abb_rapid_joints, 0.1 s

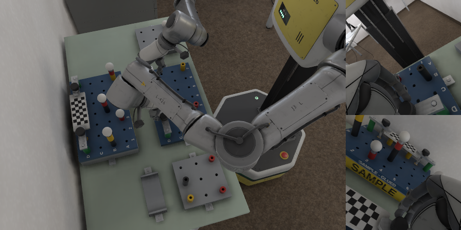R joints 41 35 -58 124 17 -98 77, 571 -88 89, 1 1 -100, 100 -3 1, 24, tips 15 29 135, 27 69 136, 7 68 135, -11 47 60. L joints 71 35 -69 84 114 -98 -106, 572 92 89, 0 -1 -100, 98 18 0, 24, tips 15 -30 135, 25 -71 135, 6 -69 136, -11 -46 60. Torso joints 729. Base. Camera 656 526 946, -12 -44 -89, -96 26 0
T_ROB_R: MoveAbsJ [40.7,34.8,-58.3,124.0,17.4,-97.9,77.2], vmax, fine, tool0;
T_ROB_R: g_MoveTo 24.1;
T_ROB_R: Set_thumb [14.9,28.5,134.6];
T_ROB_R: Set_index [26.6,69.2,135.7];
T_ROB_R: Set_middle [6.9,68.4,135.3];
T_ROB_R: Set_ring [-10.7,47.1,60.1];
T_ROB_L: MoveAbsJ [71.4,34.7,-68.8,84.5,114.1,-97.9,-105.9], vmax, fine, tool0;
T_ROB_L: g_MoveTo 24.3;
T_ROB_L: Set_thumb [15.1,-29.8,134.6];
T_ROB_L: Set_index [25.5,-71.2,135.5];
T_ROB_L: Set_middle [5.8,-69.3,135.6];
T_ROB_L: Set_ring [-10.8,-46.2,60.2];
Set_torso [729.5];
Set_base [0.0,0.0,0.0];

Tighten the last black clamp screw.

T_ROB_R: MoveAbsJ [41.4,39.6,-58.4,125.3,23.1,-86.7,65.8], vmax, fine, tool0;
T_ROB_R: g_MoveTo 24.4;
T_ROB_R: Set_thumb [15.1,29.7,133.5];
T_ROB_R: Set_index [26.4,69.3,135.4];
T_ROB_R: Set_middle [6.9,69.4,135.3];
T_ROB_R: Set_ring [-10.7,47.2,60.1];
T_ROB_L: MoveAbsJ [70.1,38.3,-68.1,87.6,115.4,-89.9,-94.1], vmax, fine, tool0;
T_ROB_L: Set_thumb [15.4,-31.3,133.4];
T_ROB_L: Set_index [25.3,-71.5,135.3];
T_ROB_L: Set_middle [5.8,-70.3,135.6];
T_ROB_L: Set_ring [-10.8,-46.3,60.2];
Set_base [0.0,0.1,0.0];
